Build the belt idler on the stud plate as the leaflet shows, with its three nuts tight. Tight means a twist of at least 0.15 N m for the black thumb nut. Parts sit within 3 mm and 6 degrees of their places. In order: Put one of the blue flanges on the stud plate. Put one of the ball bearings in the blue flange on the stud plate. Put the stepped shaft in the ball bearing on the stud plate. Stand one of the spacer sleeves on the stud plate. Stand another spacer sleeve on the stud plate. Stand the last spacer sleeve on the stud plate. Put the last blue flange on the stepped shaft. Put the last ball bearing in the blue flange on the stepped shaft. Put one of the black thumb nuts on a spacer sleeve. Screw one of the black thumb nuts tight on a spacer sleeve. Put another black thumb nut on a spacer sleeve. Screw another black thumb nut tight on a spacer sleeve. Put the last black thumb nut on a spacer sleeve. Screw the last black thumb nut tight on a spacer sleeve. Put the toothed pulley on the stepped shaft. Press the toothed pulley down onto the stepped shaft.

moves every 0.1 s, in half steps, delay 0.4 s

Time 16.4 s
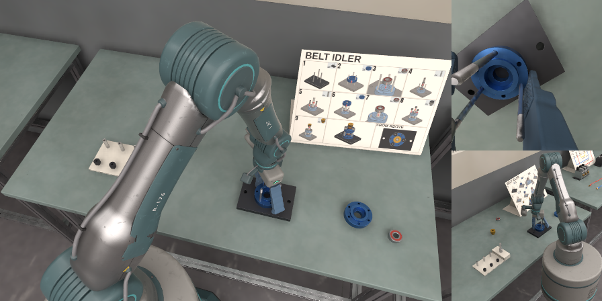C556 R520731371498600504459495591090e491583336

R497480501
R497452501
R496424498
R496406498
R496404507
R498408521
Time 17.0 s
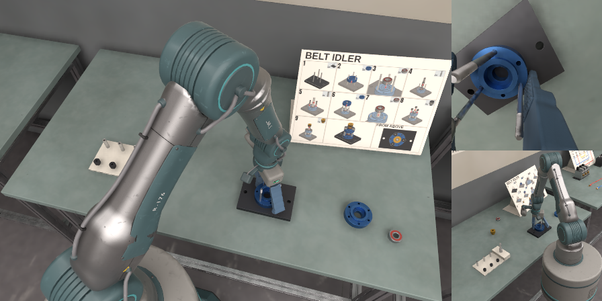C556 R520731371498600504459495591090e490582335

R497434556500500500500
R496468598502498501500
R494500631504498502500
R494516640
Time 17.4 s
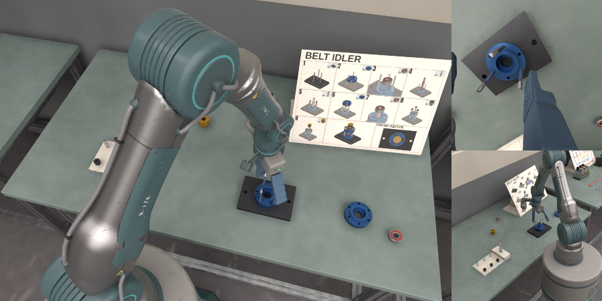C556 R519714372498600504459495591090e483572328

R494520638504500502500
R493524637504498500500
R493526637506498501500
R493528637
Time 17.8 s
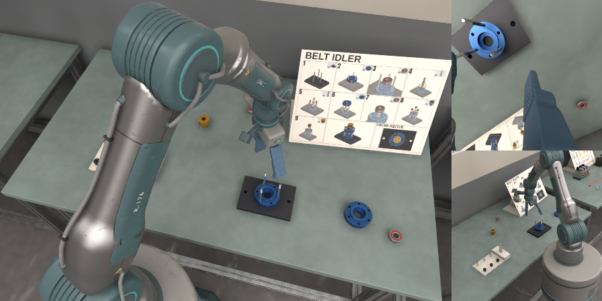C556 R519706389497600505458494591090e480573333

R494532638506500501500
R494536635
R493540626506500501500
R494542611
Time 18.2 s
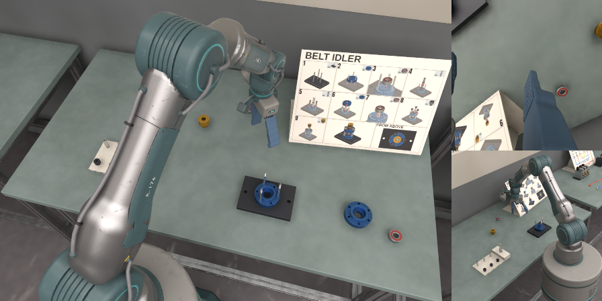C556 R517710417496600506458493590090e480587349

R497542579
R498538546
R500528518
hold
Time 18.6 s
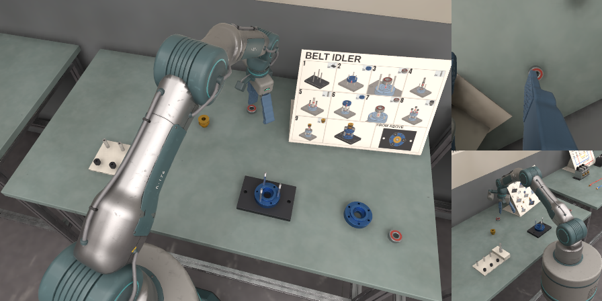C556 R516717444496600508457491590090e481609363

R498502499
hold
hold
hold
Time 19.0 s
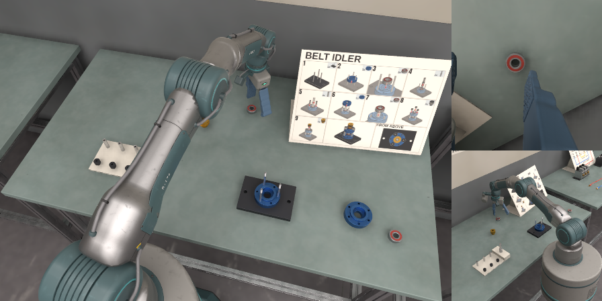C556 R516725456495599509457490590090e481626369

R498520499500498500460
R499542497500498500460
R498548495498500499460
R501530494
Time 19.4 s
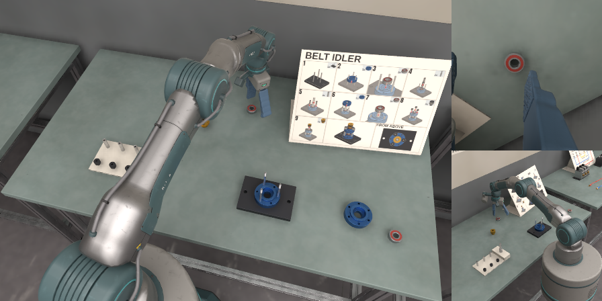C556 R516726456495599510457489590090e481626369

R498512495501500498476
hold
hold
hold
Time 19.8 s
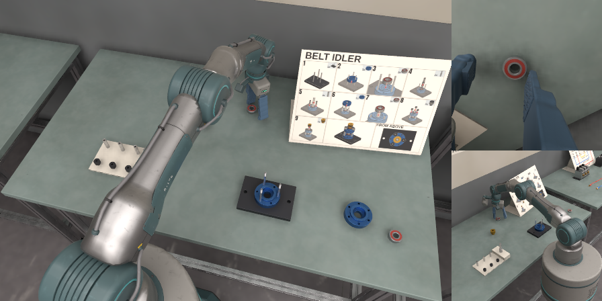C556 R516733456495600509457490590058e481631370

hold
hold
hold
hold
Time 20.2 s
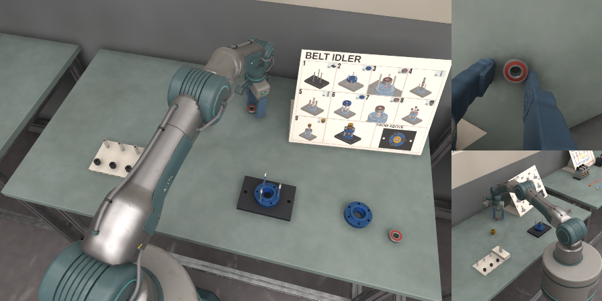C556 R516735455496599509457490590047e481631370

hold
R500496496
hold
hold
R496496498
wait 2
R497498496500500500481
hold
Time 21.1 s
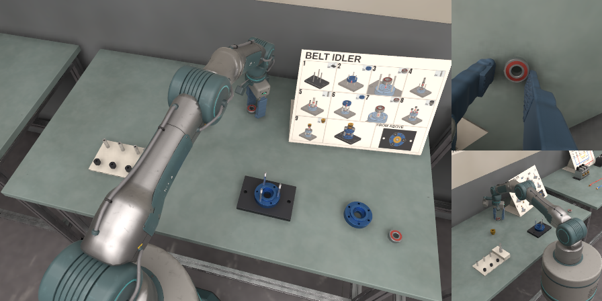C556 R516735455496599509457490590047e482631370

hold
R499496497
hold
R499496497500500500493
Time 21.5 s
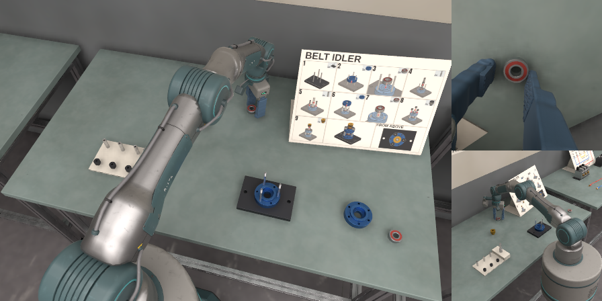C556 R516735455496599509457490590041e481631370

R498484490500502500504
R499460479500508500500
R503440453502516501500
R507434414500524500500
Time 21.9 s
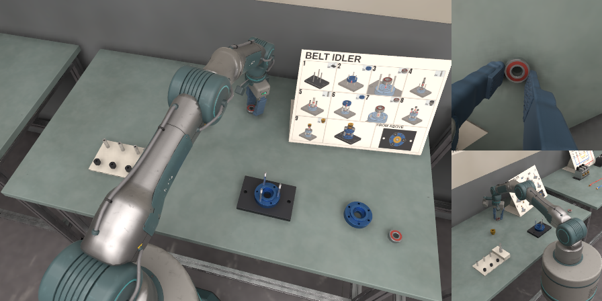C556 R516735455496599509457490590034e482631370

R511438387500530500500
R512444377498532499500
R513450375497532501500
R511454374497530501500
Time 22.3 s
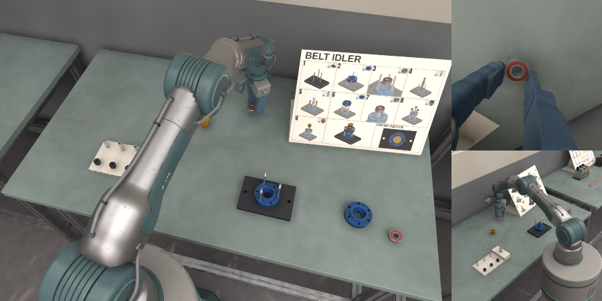C556 R517727449496599510464489593034e482621368

R511456374497530501500
R512458372497532501500
R512458372497532501500
R512458372497532501500
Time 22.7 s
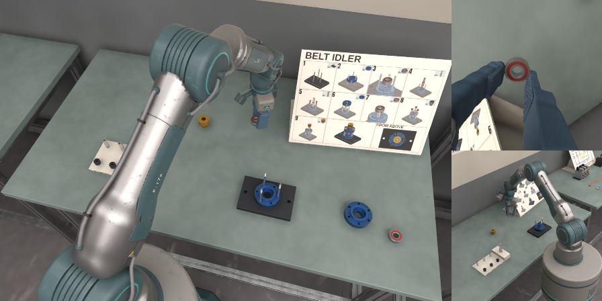C556 R520716425499599512485488598034e482596354

R512460372497532501500
R512464372497532501500
R511472378498526499500
R510484394496514498500
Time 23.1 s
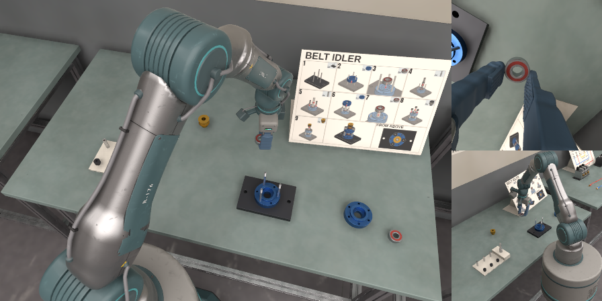C556 R523708399501599512507488599034e482579339

R507498419496506500500
R503512453
R502516479
hold
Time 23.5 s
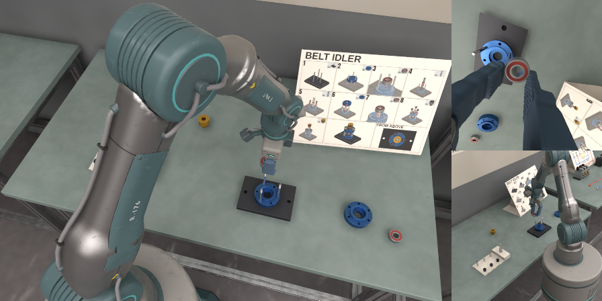C556 R526702374503599512526488596034e480567323

hold
hold
hold
R499522497
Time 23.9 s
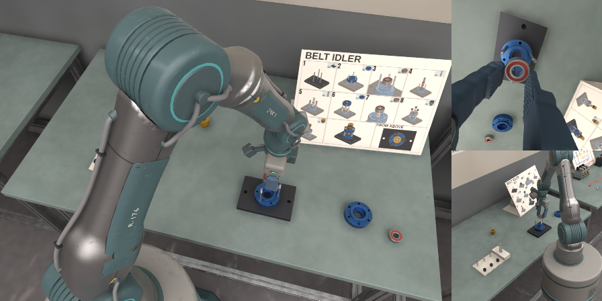C556 R527705366503599510528490596034e481566319

R499548497
R499570497
R498572499501500498500
R498562499
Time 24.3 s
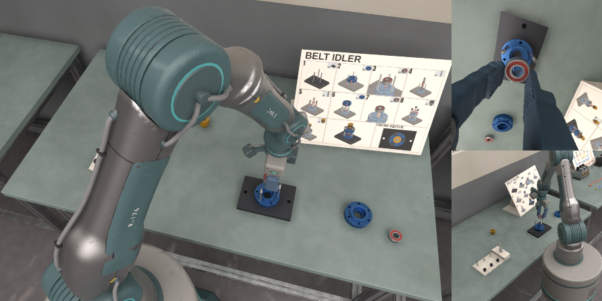C556 R527705366503599510528490596034e481566319

R496544498
R496520498
hold
R498496499
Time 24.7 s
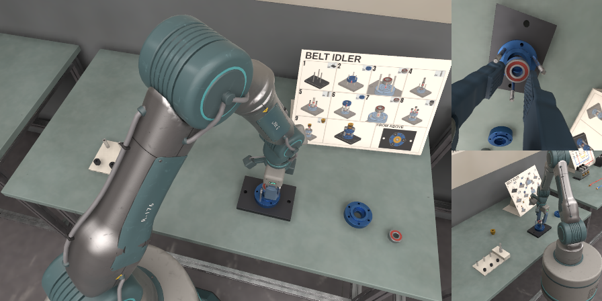C556 R527719366503599510528490596034e488573325

hold
hold
hold
hold
R498502499
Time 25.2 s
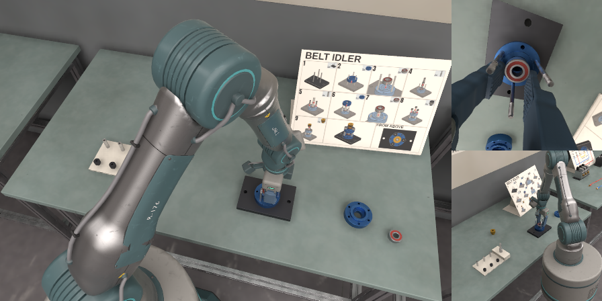C556 R527723366504599510528490596034e490576327

R498506499
R498508499
R498506499
hold
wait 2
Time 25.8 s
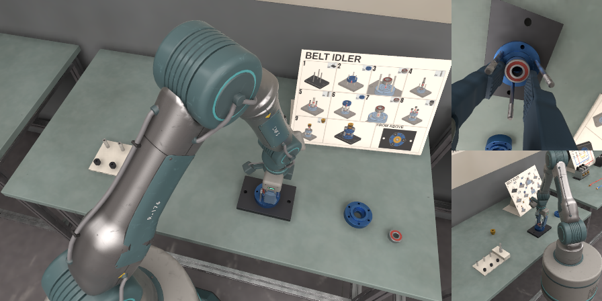C556 R527724366503599510528490596034e491577328

hold
hold
hold
R498498499
hold
hold
R498498499500500500510
R498498499500500500508
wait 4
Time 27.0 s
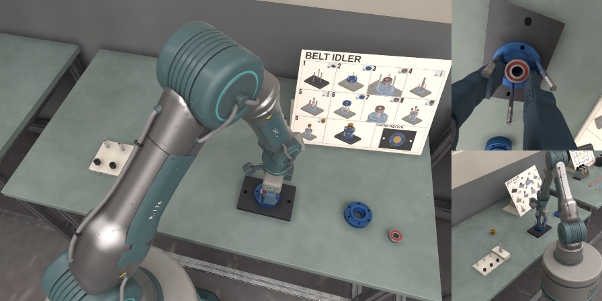C556 R528725366503599510528490596034e492578328

hold
R497498501
R498494504
R499486502
R498484499
hold
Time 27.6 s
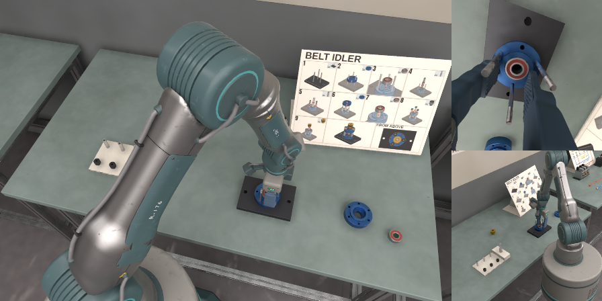C556 R528725366503599510528490596042e492578328

R496496498
hold
hold
R498470499500500500484
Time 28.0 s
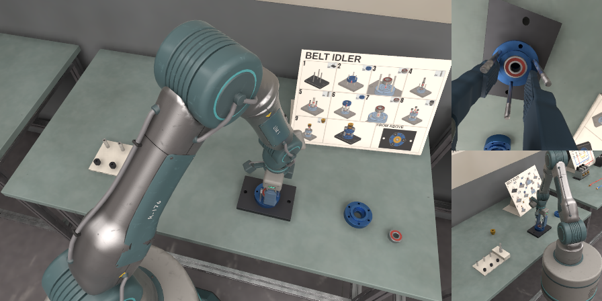C556 R528724366503599510527490596042e491577328

R498440499
R498414499
R489412499498496499500
R456424512498484499500
R417442524496470500500
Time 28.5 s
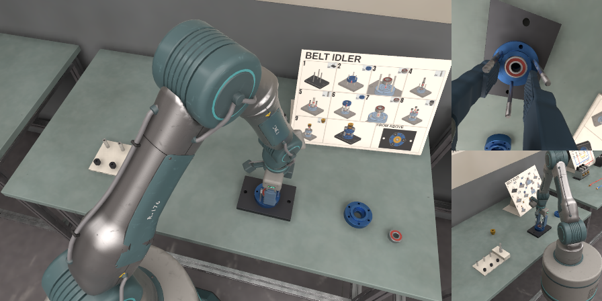C556 R528722366503599510528490596042e490576327

R386464533496460500500
R375478536496458500500
R370488536496458500500
R372492537496458500500
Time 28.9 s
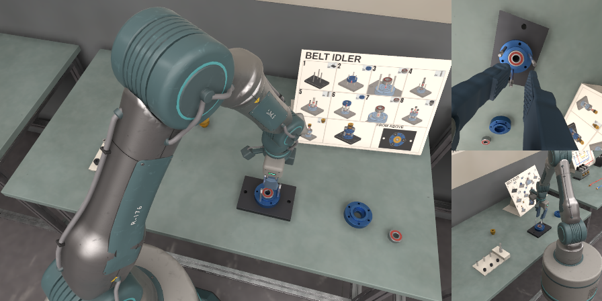C556 R525706367504599510524490597026e480566320

R370494536497456501500
R370496536496456503500
R370496536496458503500
R372498537495458502500
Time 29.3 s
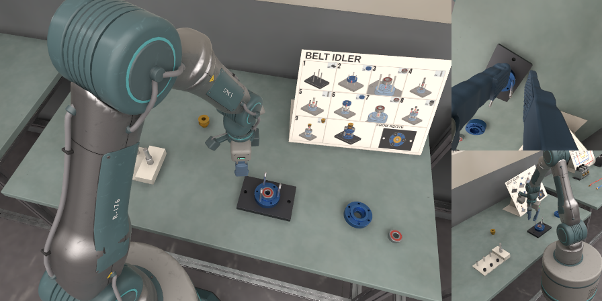C556 R501700374502600507496493600026e466561321

R372498537496458503500
R372500537496458503500
R372504537496458503500
R377508537497460501500
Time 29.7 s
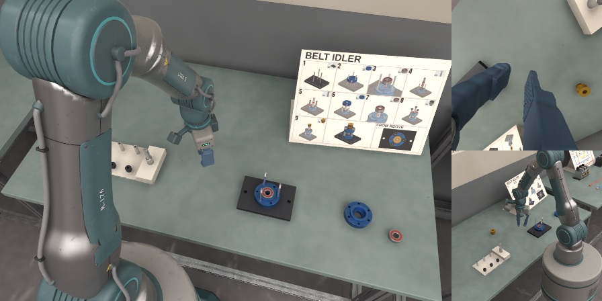C556 R475700382501600504466497594026e455560324

R390514533497474501500
R409520526499488502500
R442526518
R470526507
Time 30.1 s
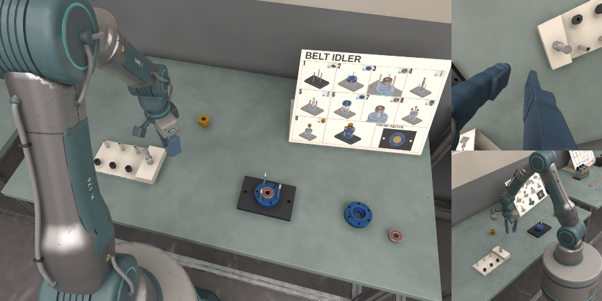C556 R450700389501600501441500580026e443561329

R490516502
hold
hold
hold
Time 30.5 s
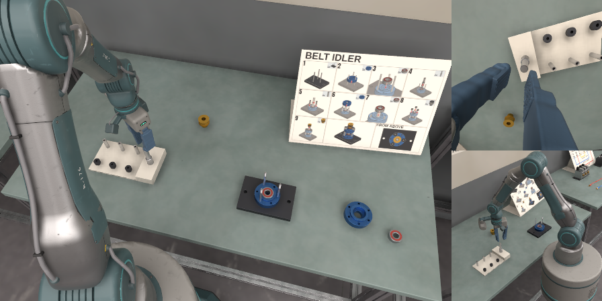C556 R431704395502600499431501572026e434565336

hold
hold
R504498497
R506498496
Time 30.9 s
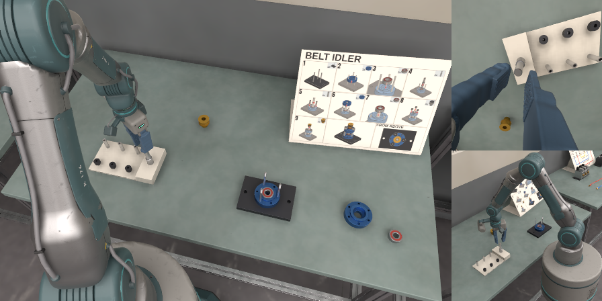C556 R430706395501600500431501573026e434566338

hold
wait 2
R500522496
R503544495
R504548493
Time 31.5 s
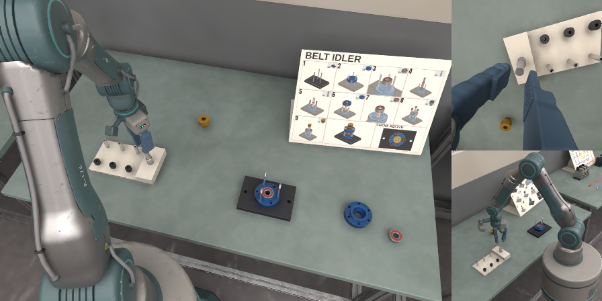C556 R430706395500600500431500573026e434566338

R505532494
R504514493502500501500
hold
hold
